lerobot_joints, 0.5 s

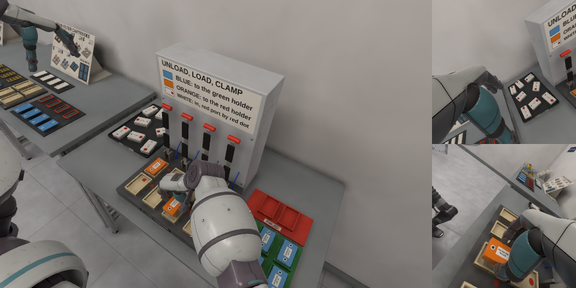R joints 2 108 42 128 132 -58 -50, 524 -236 70, 0 0 -100, 1 100 0, 45, tips 21 25 153, 30 90 155, 6 91 155. L joints 155 57 -57 112 95 -115 55, 555 271 441, 0 0 -100, -100 0 0, 119, tips 21 14 152, 30 -130 154, 6 -130 154. Torso joints 255. Base. Camera 224 -557 795, 62 35 -70, 54 -84 6
{"right_j1.pos": 1.6, "right_j2.pos": 108.1, "right_j3.pos": 41.7, "right_j4.pos": 127.9, "right_j5.pos": 131.6, "right_j6.pos": -57.9, "right_j7.pos": -49.9, "right_grip.pos": 38, "right_thumb_x.pos": 21.3, "right_thumb_y.pos": 25.3, "right_thumb_z.pos": 153.1, "right_index_x.pos": 30.1, "right_index_y.pos": 90.1, "right_index_z.pos": 154.8, "right_middle_x.pos": 5.6, "right_middle_y.pos": 91.0, "right_middle_z.pos": 154.5, "left_j1.pos": 155.5, "left_j2.pos": 56.8, "left_j3.pos": -57.1, "left_j4.pos": 111.8, "left_j5.pos": 95.1, "left_j6.pos": -115.4, "left_j7.pos": 54.6, "left_grip.pos": 100, "left_thumb_x.pos": 21.4, "left_thumb_y.pos": 13.5, "left_thumb_z.pos": 151.9, "left_index_x.pos": 29.9, "left_index_y.pos": -129.6, "left_index_z.pos": 153.6, "left_middle_x.pos": 5.8, "left_middle_y.pos": -130.1, "left_middle_z.pos": 154.5, "t1.pos": 254.6, "forward.pos": 0.0, "left.pos": 0.0, "turn_left.pos": 0.0}

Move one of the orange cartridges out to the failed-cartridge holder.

{"right_j1.pos": 1.9, "right_j2.pos": 107.7, "right_j3.pos": 42.0, "right_j4.pos": 125.8, "right_j5.pos": 132.7, "right_j6.pos": -60.1, "right_j7.pos": -51.5, "right_grip.pos": 25, "right_thumb_x.pos": 23.0, "right_thumb_y.pos": 42.3, "right_thumb_z.pos": 149.9, "right_index_x.pos": 29.9, "right_index_y.pos": 77.3, "right_index_z.pos": 152.7, "right_middle_x.pos": 5.7, "right_middle_y.pos": 86.0, "right_middle_z.pos": 153.3, "left_j1.pos": 155.5, "left_j2.pos": 56.8, "left_j3.pos": -57.2, "left_j4.pos": 111.8, "left_j5.pos": 95.0, "left_j6.pos": -115.4, "left_j7.pos": 54.7, "left_grip.pos": 100, "left_thumb_x.pos": 21.4, "left_thumb_y.pos": 13.5, "left_thumb_z.pos": 151.9, "left_index_x.pos": 29.9, "left_index_y.pos": -129.6, "left_index_z.pos": 153.6, "left_middle_x.pos": 5.8, "left_middle_y.pos": -130.1, "left_middle_z.pos": 154.5, "t1.pos": 254.6, "forward.pos": 0.0, "left.pos": 0.0, "turn_left.pos": 0.0}
